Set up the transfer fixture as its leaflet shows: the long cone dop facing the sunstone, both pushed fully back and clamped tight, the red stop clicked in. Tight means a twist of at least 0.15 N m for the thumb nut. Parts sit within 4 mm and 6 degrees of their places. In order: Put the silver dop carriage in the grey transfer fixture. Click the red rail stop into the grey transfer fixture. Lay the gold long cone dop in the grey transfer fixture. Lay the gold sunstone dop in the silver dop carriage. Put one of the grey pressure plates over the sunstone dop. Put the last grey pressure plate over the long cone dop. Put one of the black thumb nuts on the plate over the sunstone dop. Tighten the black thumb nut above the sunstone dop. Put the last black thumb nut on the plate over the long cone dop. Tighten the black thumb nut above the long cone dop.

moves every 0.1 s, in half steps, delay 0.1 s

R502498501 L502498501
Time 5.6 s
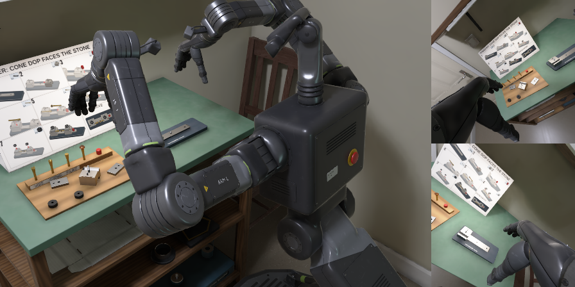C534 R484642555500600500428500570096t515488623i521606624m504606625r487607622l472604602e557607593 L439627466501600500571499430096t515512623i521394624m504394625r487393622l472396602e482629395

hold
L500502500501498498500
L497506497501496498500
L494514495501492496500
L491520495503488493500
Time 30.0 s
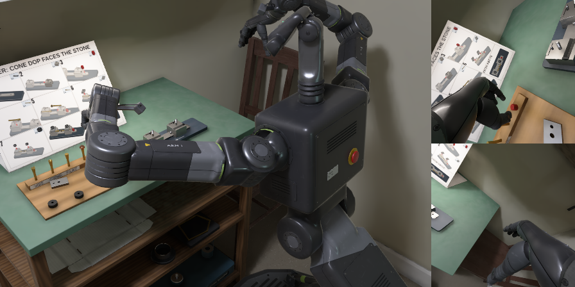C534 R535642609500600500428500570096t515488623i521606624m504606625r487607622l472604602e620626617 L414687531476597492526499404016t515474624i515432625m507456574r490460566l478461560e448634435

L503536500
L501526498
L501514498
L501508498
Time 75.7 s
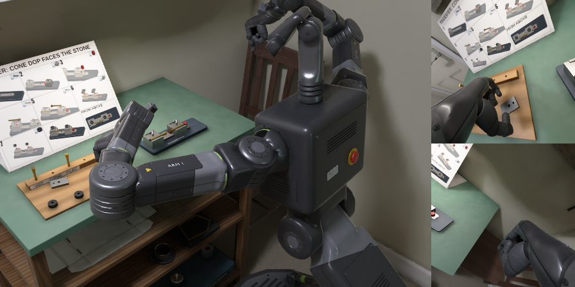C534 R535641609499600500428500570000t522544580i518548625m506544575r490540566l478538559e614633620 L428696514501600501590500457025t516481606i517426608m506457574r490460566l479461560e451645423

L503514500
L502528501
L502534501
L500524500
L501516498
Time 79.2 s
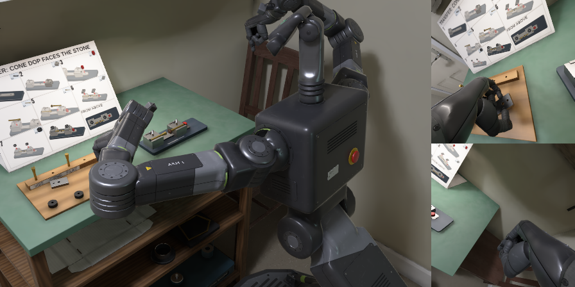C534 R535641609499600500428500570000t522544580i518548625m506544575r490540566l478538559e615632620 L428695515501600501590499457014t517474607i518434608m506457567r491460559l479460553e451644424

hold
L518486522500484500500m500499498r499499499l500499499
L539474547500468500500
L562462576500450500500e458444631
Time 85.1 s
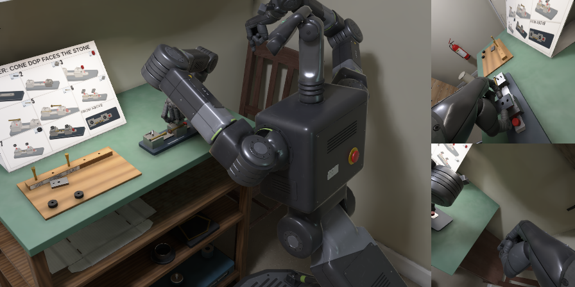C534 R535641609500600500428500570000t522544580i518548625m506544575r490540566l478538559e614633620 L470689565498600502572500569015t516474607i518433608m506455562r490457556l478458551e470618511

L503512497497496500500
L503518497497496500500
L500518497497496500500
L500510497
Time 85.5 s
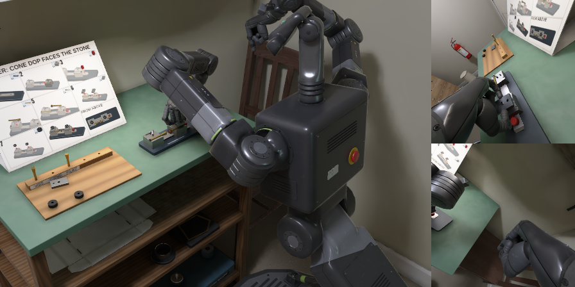C534 R535641609500600500428500570000t522544580i518548625m506544575r490540566l478538559e614633620 L470691565498600500571501571015t516474607i518433608m506455562r490457556l478458551e470619513

L500504497
Lt501492497i501511495
hold
hold
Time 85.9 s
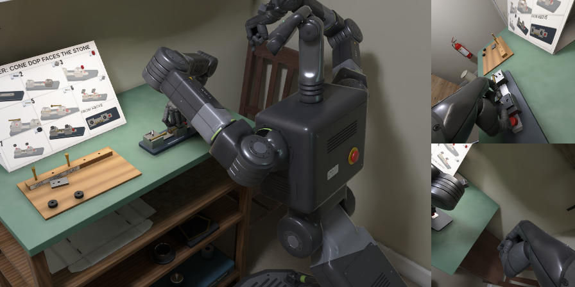C534 R535641609500600500428500570000t522544580i518548625m506544575r490540566l478538559e614633620 L470692565498600500570502571015t516474607i517433608m506455562r490457556l478458551e470620513

Lt500496498i501506498
L501498498500498500500t499500500i501500500
Lt499501500i500499500
Lt500502500i500498500
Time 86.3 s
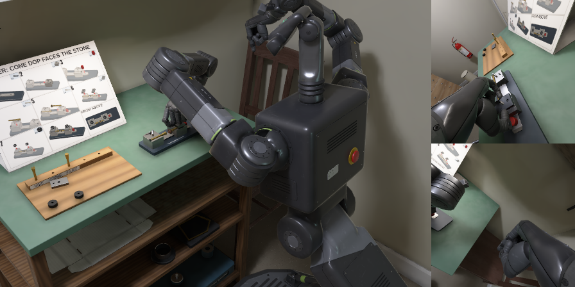C534 R535641609500600500428500570000t522544580i518548625m506544575r490540566l478538559e614633620 L470693565498600500570502572016t516474607i518433608m506455562r490457556l478458551e470620513

L500498497t500503500i500498500
L500496497t500503500i500497499
L500486497t500504500i499495500m500501504r500502504l500502502
L500474497i499496500m500502507r500501503l501502503
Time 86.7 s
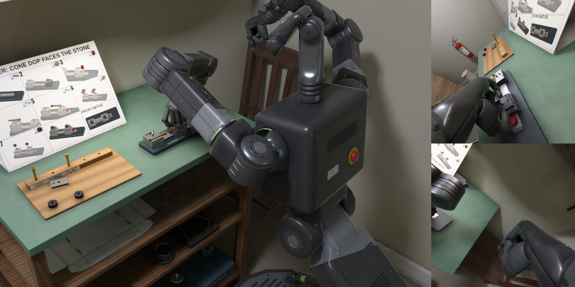C534 R535641609500600500428500570000t522544580i518548625m506544575r490540566l478538559e614633620 L470692565498600500570502572021t516478607i517429608m506455563r490457556l478458551e470620514

L500462497m500502507r500502506l501502505
L500460497500502500500m500500506r500500504
L500470497m500500505r500500504
Lr500500502l500500502
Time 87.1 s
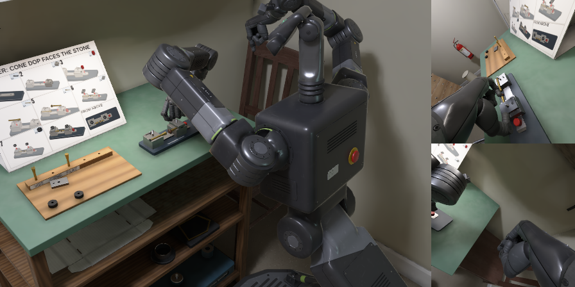C534 R535641609500600500428500570000t522544580i518548625m506544575r490540566l478538559e614633620 L470686565498600500570502571024t516480607i517426608m506457571r490459562l479461556e470618512

Lm500500502r500500502
Lr500500502l500500502
hold
L489494486t500505500i499495500r500501501
L467486468500504500500t499508505i498491505r500501501e481486466
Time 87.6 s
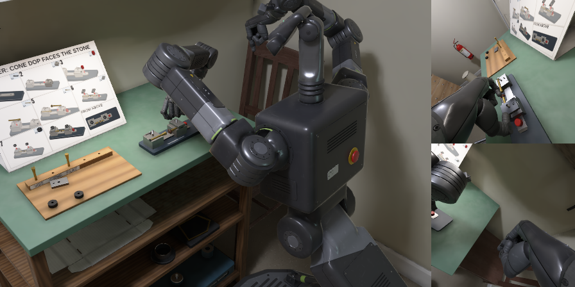C534 R535641609500600500428500570000t522544580i518548625m506544575r490540566l478538559e614633620 L470685565498600500570502571025t516481607i517426608m506457574r490459565l478461559e471617512

L440480444501508498500e465476438
R498496496 L418478423501510498500t499504504e461466414
L407484409501510498500e464462401
L403494403500512500500e462476397
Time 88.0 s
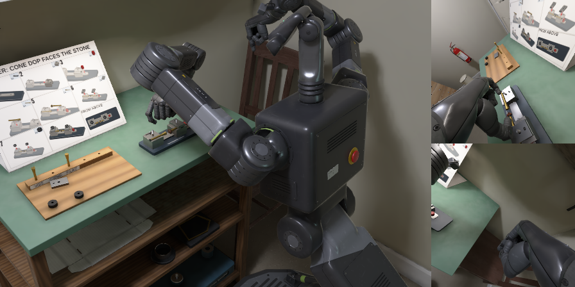C534 R535641609500600500428500570000t522544580i518548625m506544575r490540566l478538559e614633620 L458682555498600500574501568037t515489612i515417613m506457574r490460566l478461559e465613501

L402504405500512500500e455498394
L401516407500512500500e451522396
L399526408500512500500e455530397
L401528409500512500500e465530400
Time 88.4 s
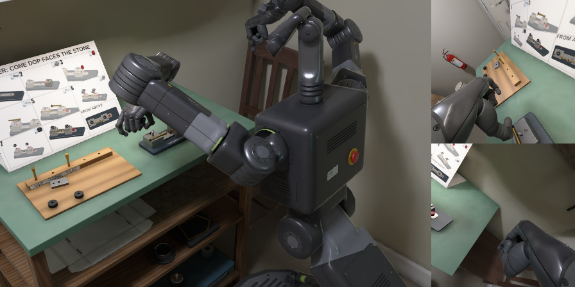C534 R535641609500600500428500570000t522544580i518548625m506544575r490540566l478538559e614633620 L438684537499600501579500561037t515489612i515417613m506457574r490460566l478461559e456611481

L403526411502512501500e471532399
L402528408500512500500e471552396
L399526408500512500500e474568396
L395526407500512500500e479578398
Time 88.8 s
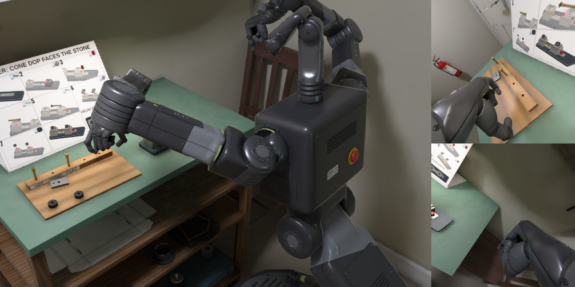C534 R535641609500600500428500570000t522544580i518548625m506544575r490540566l478538559e614633620 L419689520500600501584500554037t515489612i515417613m506457574r490460566l478461559e449618461

L394518411502512501500e490570407
L400512411500512503500e500558418
Re503498500 L415512421500510503500
L435510437500508503500e505532453
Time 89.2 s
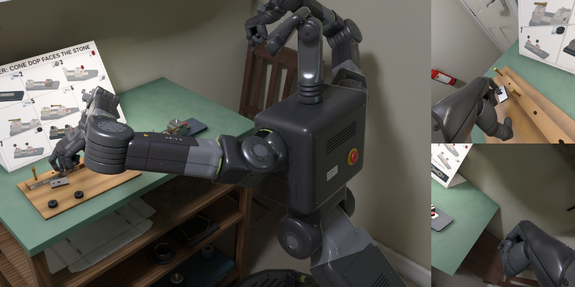C534 R535641608500600500428500570000t522544580i518548625m506544575r490540566l478538559e614633620 L399694503500600501588499548037t515489612i515417613m506457574r490460566l478461559e447632442

L459506459e503526471
L482510478500502500500e500528484
Re500502500 Le498516493
hold
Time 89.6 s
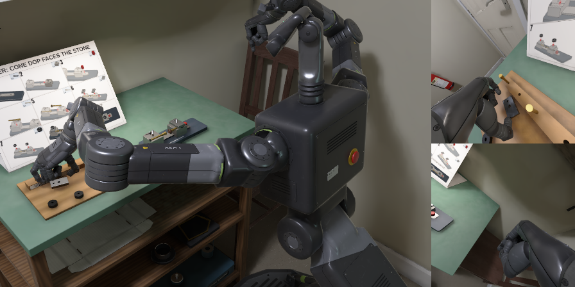C534 R535641608500600500428500570000t522544580i518548625m506544575r490540566l478538559e614633620 L391696496500600501589499545037t515489612i515417613m506457574r490460566l478461559e447637435

hold
hold
hold
hold
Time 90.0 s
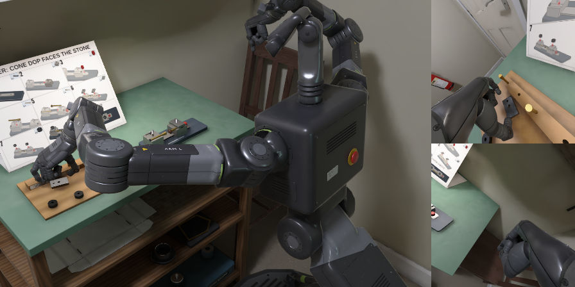C534 R535641608500600500428500570000t522544580i518548625m506544575r490540566l478538559e614632620 L391696496500600501589499545037t515489612i515417613m506457574r490460566l478461559e447638435

hold
hold
L504496501
hold
hold
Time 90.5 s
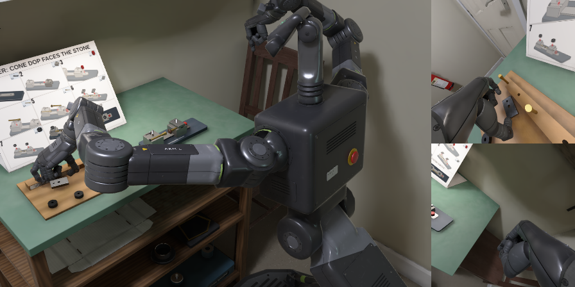C534 R535641609500600500428500570000t522544580i518548625m506544575r490540566l478538559e614632620 L391696496500600501589499545037t515489612i515417613m506457574r490460566l478461559e447638435

hold
L504510501500502500500
L506522499
L506526499
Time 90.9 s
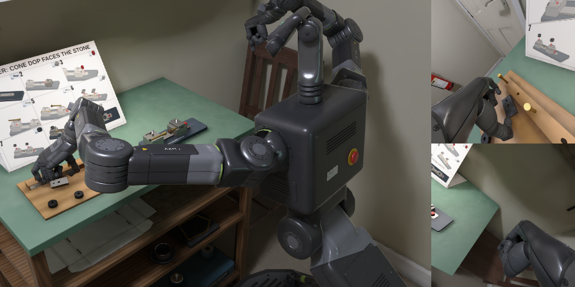C534 R535641609500600500428500570000t522544580i518548625m506544575r490540566l478538559e614632620 L392697497500600501590499544037t515489612i515417613m506457574r490460566l478461559e447638435

L504518498
L504510498
L503506497
hold
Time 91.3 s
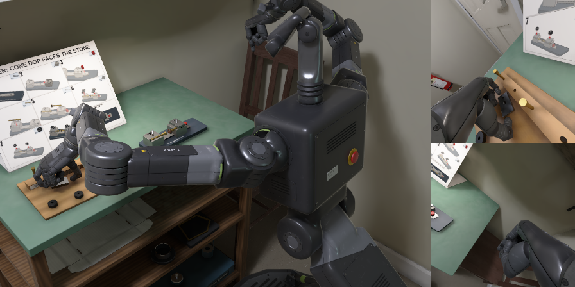C534 R535641609500600500428500570000t522544580i518548625m506544575r490540566l478538559e614632620 L392701496500600501590499544037t515489612i515417613m506457574r490460566l478461559e447640435

L503500500
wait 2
L501504498t501495495i501506495
L501508498
Lt501496495i501505496
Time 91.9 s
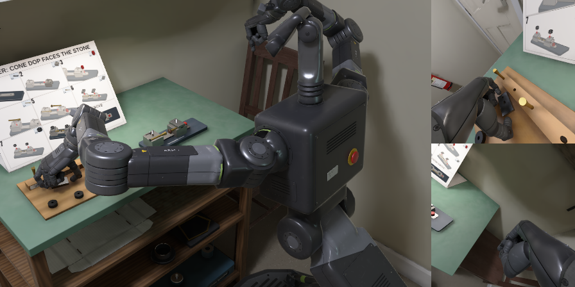C534 R535641609500600500428500570000t522544580i518548625m506544575r490540566l478538559e614632620 L392701496500600501590499544035t515487611i515419611m506457574r490460566l478461559e447640435

L501500498t501496498i501503499
Lt500499500i500501500
Lt500496500i501504499m500500498r500500498l500500499
Lt500492499i501508498m500500497r500500497l501500497
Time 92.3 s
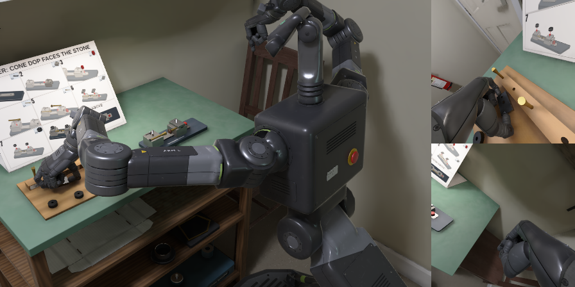C534 R535641609500600500428500570000t522544580i518548625m506544575r490540566l478538559e614632620 L392703496500600501590499544028t516483607i516423608m506457574r490460566l478461559e447640435

Lt500491499m500500497r500500497
L503492500t500489497i501510497m500500497r500500497l501499497
L503486500t501489497m500500497r500500497
L502478501m500500497r500500497l500499498
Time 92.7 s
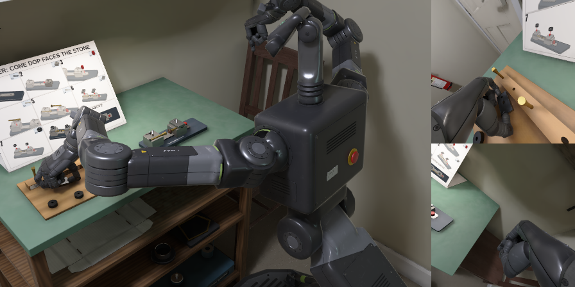C534 R535641609500600500428500570000t522544580i518548625m506544575r490540566l478538559e614632620 L392702496500600501590499544027t516482607i516424608m506457570r490460562l479461556e447640435

L502472501m500500497r500500497l500500498
L502464501
L503462500m500500497r500499497l500499498
L503472500
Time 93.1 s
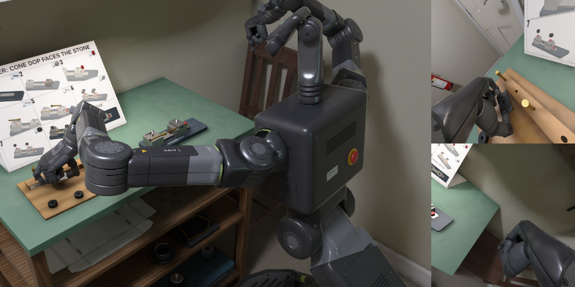C534 R535641609500600500428500570000t522544580i518548625m506544575r490540566l478538559e614632620 L392698496500600501590499544027t516482607i516424608m506456567r490460559l479460553e447639435

hold
Lm500499498r499499499l500499499
hold
hold
L523492519499514502500m500499499r500499499e503490500
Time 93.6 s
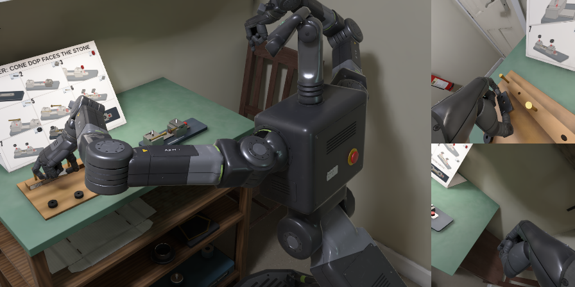C534 R535641609500600500428500570000t522544580i518548625m506544575r490540566l478538559e614632620 L392695496500600501590499544027t516482607i516424608m506456563r490458557l478458551e447639434

L547488541499530502500e503488500
L573482562499544502500e503488500
L589480572497552500500e502490501
L598476582500558500500e500486510
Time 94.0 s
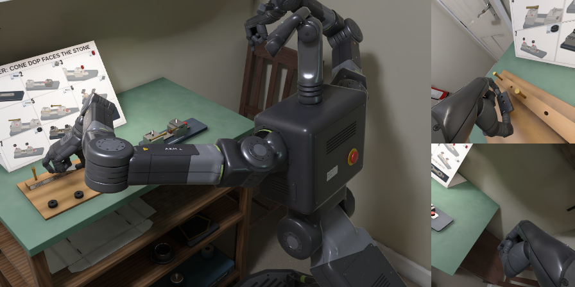C534 R535641608500600500428500570000t522544580i518548625m506544575r490540566l478538559e614633620 L400693503499600500596500529028t516482607i516424608m506455562r490457556l478458551e448637434

L603476586500560500500e498484519
L606478586500560500500e497480523
L608482585497562500500e495480532
L604480584500562500500e495480537
